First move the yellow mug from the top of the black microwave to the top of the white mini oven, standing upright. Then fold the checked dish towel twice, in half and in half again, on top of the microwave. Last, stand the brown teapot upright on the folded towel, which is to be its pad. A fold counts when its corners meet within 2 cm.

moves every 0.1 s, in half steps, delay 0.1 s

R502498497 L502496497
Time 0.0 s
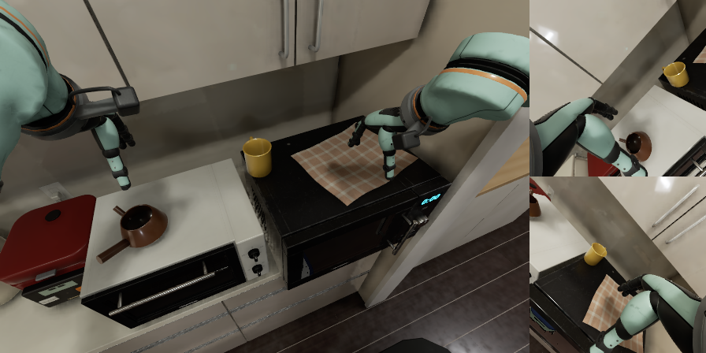C546 R544577329500600500464500593080t513490603i518589604m503590605e625544322 L446557313500600500536500407081t513510603i518411604m503411605e432559237

Lt500501500i500498500
Lt500507497i500492496m500495498
R503496500 Lt500513493i500486493m500489494
L503498500t499517489i500482487m500483488
Lt499514489i500485489m500487490
Lt499509492i500491492m500491493
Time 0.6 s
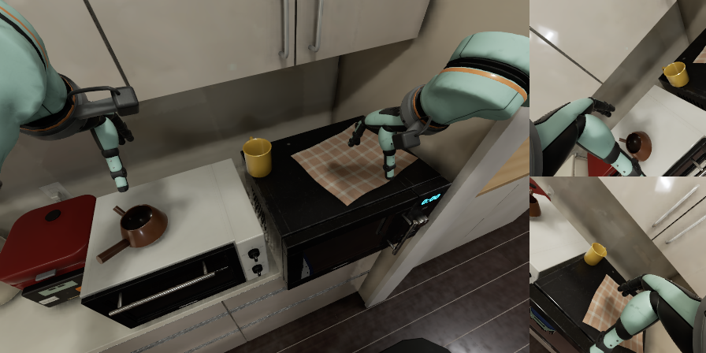C546 R544577329500600500464500593080t513490603i518589604m503590605e625544322 L446557313500600500536500407081t512522597i518399598m503400600e432559237

L502496497i500495495m500494495
Li500498498m500496497
Lt501500499i500501501m500499500
L520510523500510500500t501495505i500508507m500507506
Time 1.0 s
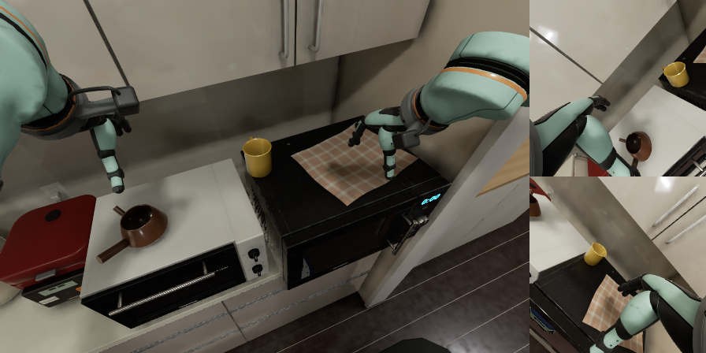C546 R544577330500600500464500593080t513490603i518589604m503590605e625544322 L446558313500600500536500407081t512531590i518390590m503390591e432559237

L546532562500524500500t501490508i500513509m500512509
L561548589500532500500t500489508i500508505
L565552597502534501500i500506504
L565552597502534501500t500498502m500500499
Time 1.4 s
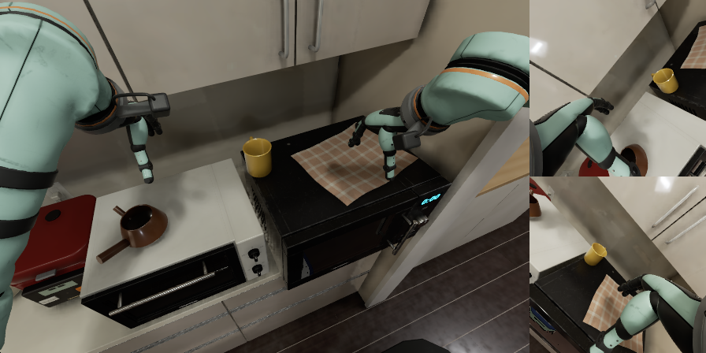C546 R544577329500600500464500593080t513490603i518589604m503590605e625544322 L453564324500600499522499402081t513523596i518400598m503400599e434563248

L564550594502534501500t501492503i500512505m500505501
L565550590503534500500t500503498i500501501m500501501
L565550590503536500500t500501500i500498499
L564552591503536500500t500493502i500504501m500502501
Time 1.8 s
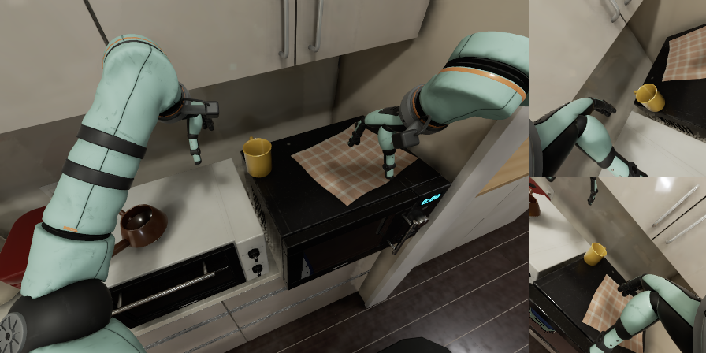C546 R544577330500600500464500593080t513490603i518589604m503590605e625544322 L467576346500600499496499400081t513517599i518408602m503403600e444572265

L564552594502534501500t501478507i499515504m500508502
L563554593502534501500t500500499i500499499m500500501
L561554592503534500500t500508497i500492497m500497499
L551560572504524501500
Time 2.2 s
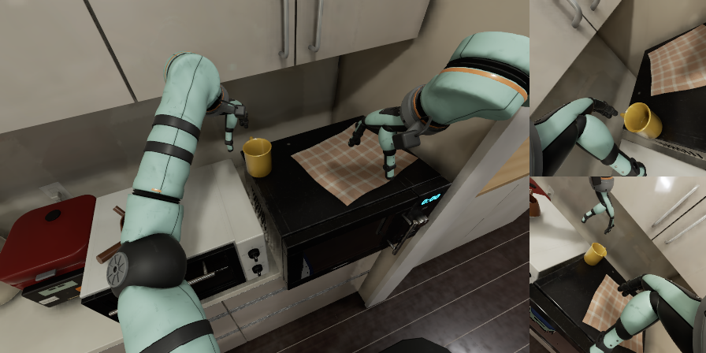C546 R544577330500600500464500593080t513490603i518589604m503590605e625544321 L480588366500600498470498405081t513506603i517413603m503407602e462576281

L535566544m500498499
L516548522
L504518505
L498502496
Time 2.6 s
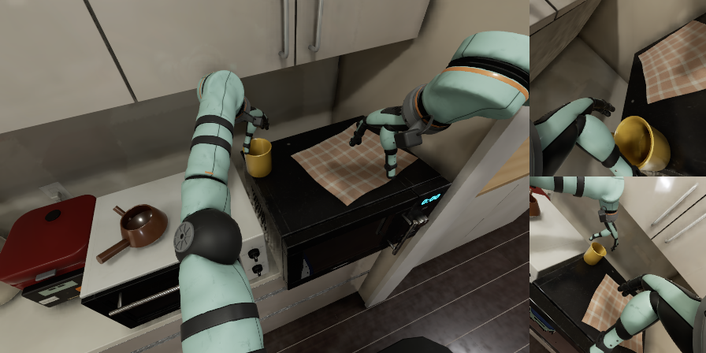C546 R545577330500600500464500593080t513490603i518589604m503590605e626544321 L488601379500600499460499408081t513518599i518403600m503403601e477576288

hold
hold
hold
L501496496
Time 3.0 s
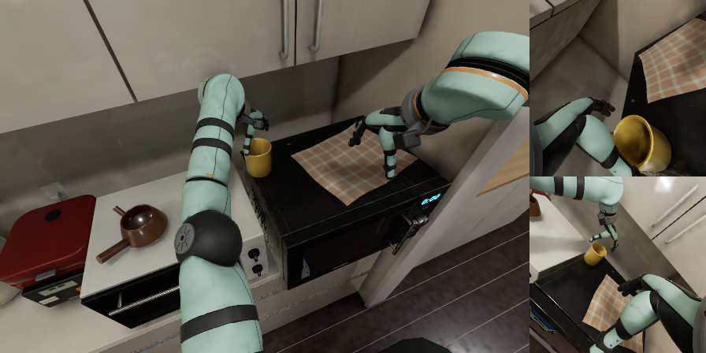C546 R544577330500600500464500593080t513490603i518589604m503590605e626544321 L488601379500600500460500408081t513518599i518403600m503402601e477577288

L502494491
hold
hold
L499496494
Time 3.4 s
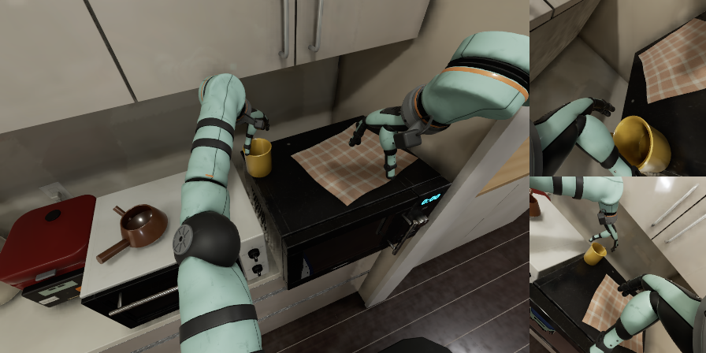C546 R544577330500600500464500593080t513490603i518589604m503590605e626544321 L488601378500600500460500408081t513518599i518403600m503402601e476577288

hold
L501500496
L501516496
L499534494
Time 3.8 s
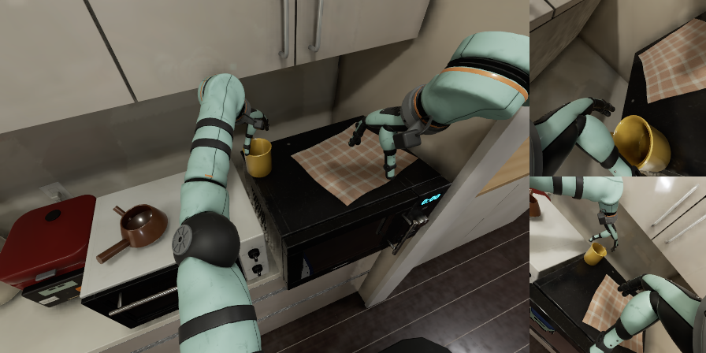C546 R544577330500600500464500593080t513490603i518589604m503590605e626544321 L488601378500600500460500408081t513518599i518403600m503402601e476577288

L498542493
L496542495
L498528496
L501508496
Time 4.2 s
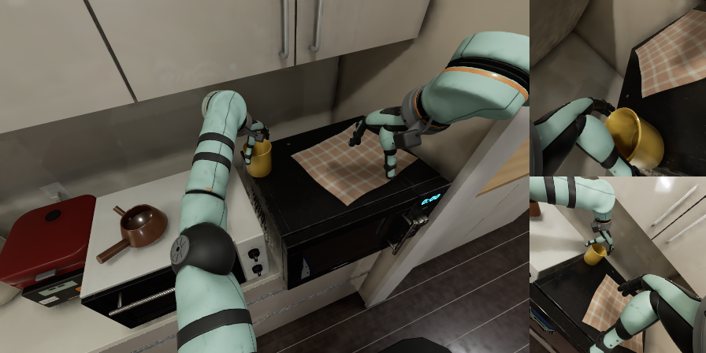C546 R544577330500600500464500593080t513490603i518589604m503590605e626544322 L488610378499600500460500408081t513518599i518403600m503402601e473584287

hold
hold
Lt500498501i500502501m500502501
Lt500495503i500504503m500504503
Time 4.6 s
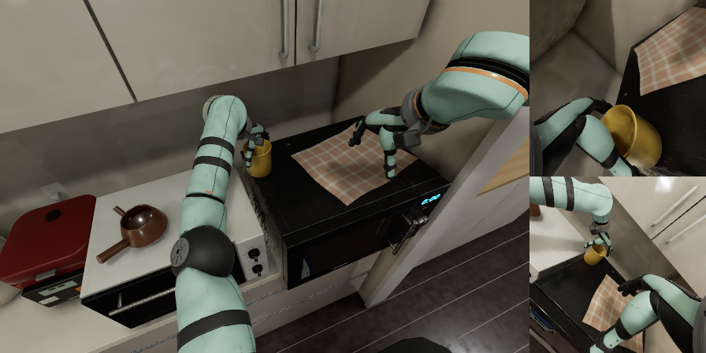C546 R544577330500600500464500593080t513490603i518589604m503590605e626544321 L488611378500600500460500408081t513518599i518403600m503403601e473585287

Li500504503m500504503
Li500506503m500505503
Lt500495502i500508503m500506502
Lt500495502i500502501m500506502
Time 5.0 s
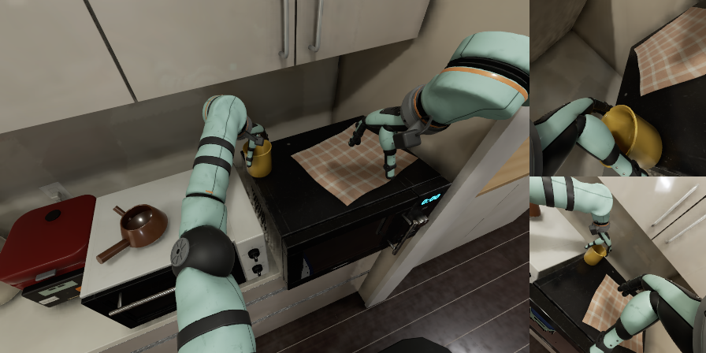C546 R544577330500600500464500593080t513490603i518589604m503590605e626544321 L488611378500600500460500408081t513514602i518408603m503408604e473585287

Lt500495502m500505501
Lt500501500m500505501
Lm500505500
R500498497 Lm500504500
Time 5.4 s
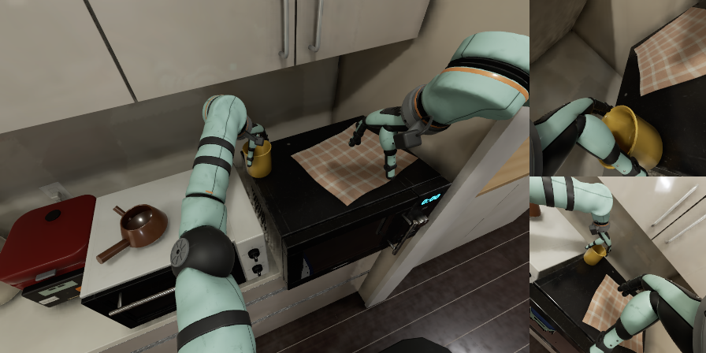C546 R544577330500600500464500593080t513490603i518589604m503590605e626544321 L488611378500600500460500408081t512513602i518407603m503414606e473585287

Lt500493503i500507503m500501500
Lt501475505i500517505m500506500
Lt501458503i499527505m500512500
Lt502453500i499531504m500516500
L499496494i499531504
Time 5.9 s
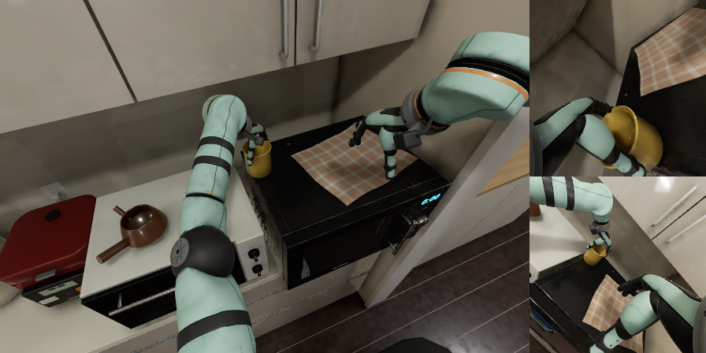C546 R544577329500600500464500593080t513490603i518589604m503590605e626544322 L488611378500600500460500408080t512506604i518412604m503416605e473585287

L496476495m501516499
L488452493i498529503m501517499
L460454480
L428472463t503458497i498530502m501520498
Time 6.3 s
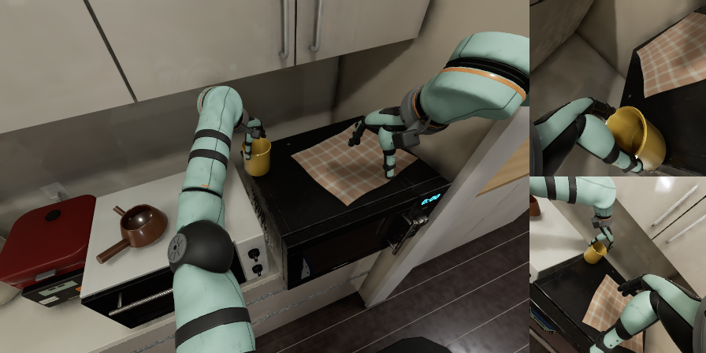C546 R544577330500600500464500593080t513490603i518589604m503590605e626544322 L485605378500600500460500408070t512500606i519416606m503419606e473582287

L410484457t503458495i498531500
L404494457
L413510462
L431526468
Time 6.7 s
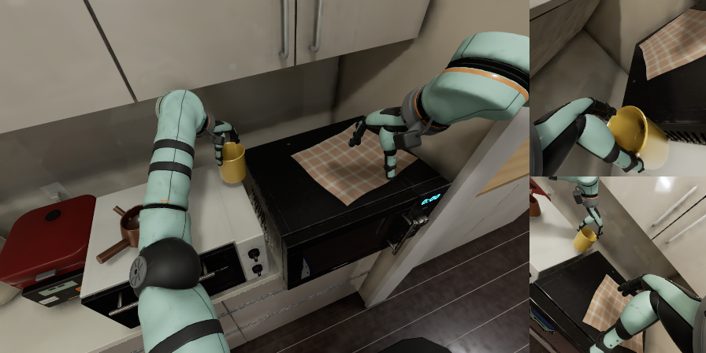C546 R544577329500600500464500593080t513490603i518589604m503590605e626544321 L466604369500600500460500408070t513501605i518417606m503420606e461584281

L460544480
L487556490
L501548496
L504530498
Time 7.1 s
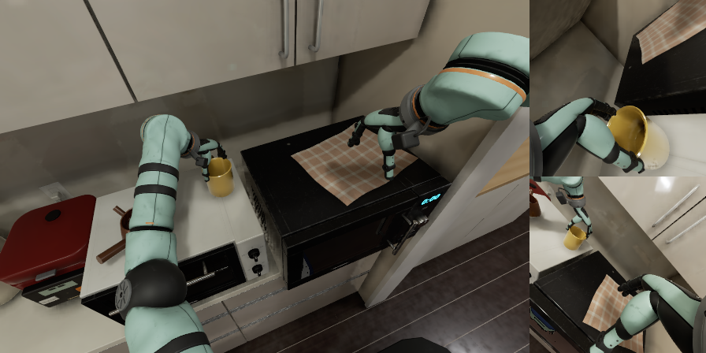C546 R544577330500600500464500593080t513490603i518589604m503590605e626544321 L458615366500600500460500408070t513502605i518418606m503421606e455591277

L502516497t501456496i498528501
hold
hold
hold
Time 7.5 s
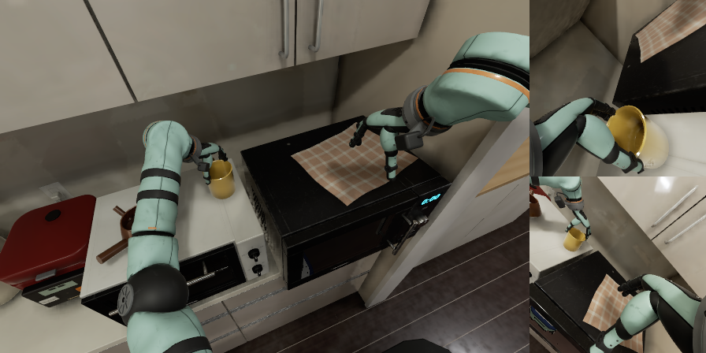C546 R544577329500600500464500593080t513490603i518589604m503590605e625544322 L458616366500600501460501408070t512502605i517417606m502421606e455593276

L501510498t501465499i499523502m502514499
L501506498t500487501i500508501m501505500
L501504498t500501500i500499500m500499500
L501500498t500501500i500499500m500499500
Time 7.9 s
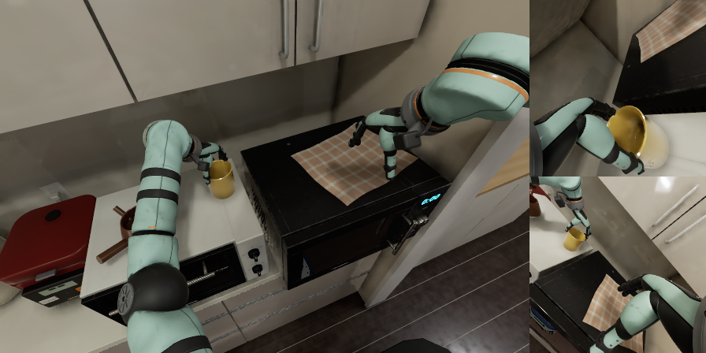C546 R544577329500600500464500593080t513490603i518589604m503590605e625544322 L458616366500600501460501408072t512503605i518417605m502420606e455593276

L501496498t500501500i500498500m500498500
L502494497t500500501i500499500m500498500
L501494496t500503499i500496499m500494500
L501490496t500511495i500490495m501487497
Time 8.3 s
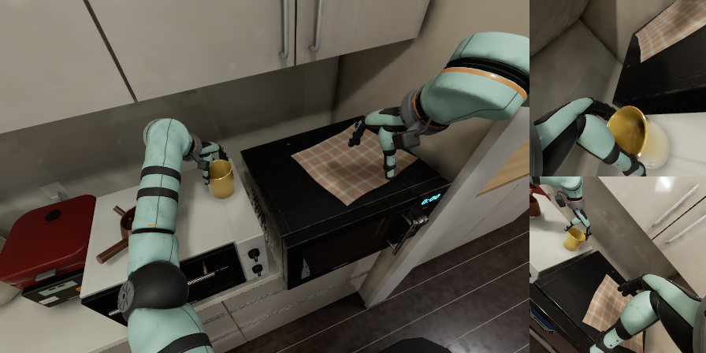C546 R544577330500600500464500593080t513490603i518589604m503590605e625544322 L458616366500600500460500408078t512506604i518413605m502418606e455592276

L502472497t500512494i500490494m501488496
L502452497t500507497i500495497m501492497
L502444497
L502448497t501500500
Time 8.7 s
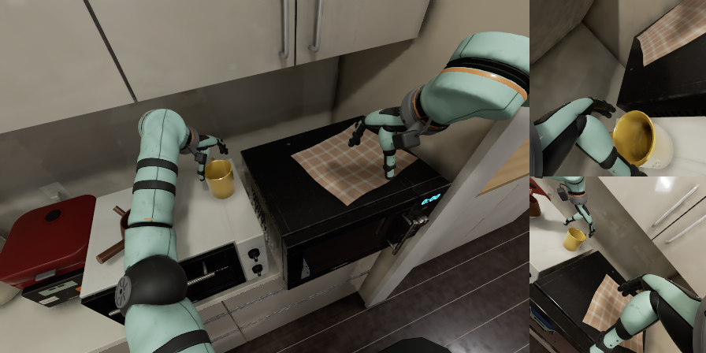C546 R544577330500600500464500593080t513490603i518589604m503590605e626544321 L458609366500600500460500408081t513517600i518405601m503405602e456589277

L502468497t501500500
L502486497t500501500
hold
hold
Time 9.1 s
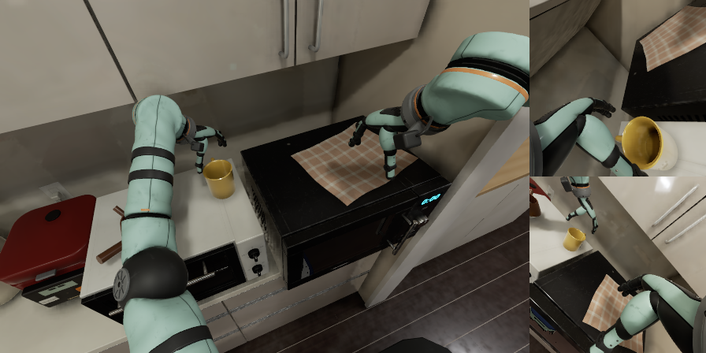C546 R544577330500600500464500593080t513490603i518589604m503590605e626544322 L459604366500600500460500408081t513517600i518405601m503405602e457585278

R523508535500496500500t500502501i500498501m500497500 L550498500500480500500t500496502i500503502m500502502
R548520576500492500500t500508501i500492501m500492500 L602500502500460500500t500490504i500508504m500508503
R559524590502492501500t500511501i500489501m500488500 L625502504500454500500t500486504i500513504m500512503
R562526590502492501500t500512500i500488500m500488500 L626500506500452500500t500487503i500513503m500512502
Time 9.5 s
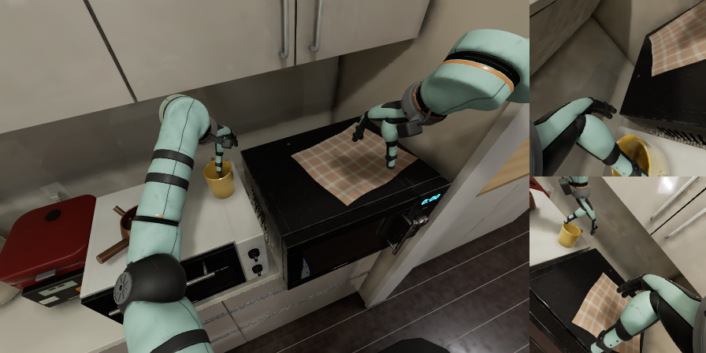C546 R550580340500600500460501592076t513495604i518583606m503584605e632548322 L472604367499600500479500402081t513512603i518409603m503409604e456588278

R559526590500490500500t500511500i500489500m500488500 L624498506500452500500t500492501i500509501m500511500e545482529
R555524590500490500500t500504500i500498500m500498500 L619498505501452498500t500498500i500509500m500512500
R552524587503492500500t501520498i500488499m500493499 L616500503501452498500i500511500m500511500
R548522579503492500500t500504500i500497500m500497500 L616500503501452498500t500499500i500505500m500505500
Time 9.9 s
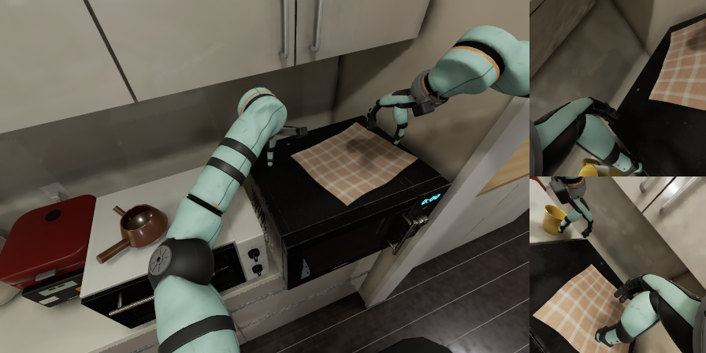C546 R563586361500600499453501589055t513506605i518573606m503574605e643556321 L499605369499600500515500401065t513502604i518424605m503425605e465585283

R529512547t501514498i500491499m500494499 L616498503501452498500t500493500i500505500m500504500
R510502513t499494500i500503500m500499500 L613504503501454498500t500491500i500501500m501500500
R500496497 L597524501500464500500t500489501i500508500m500504500
L577544498500474500500t500499500i500501500m500501500
